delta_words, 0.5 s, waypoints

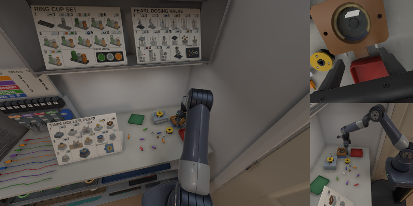R 237 687 610, -1 100 -1, 95 1 30, 70. Base. Camera 774, 0 62 78, 100 0 0

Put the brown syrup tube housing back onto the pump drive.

R left 1 down 37 tipaway 0 close 32 B500500500
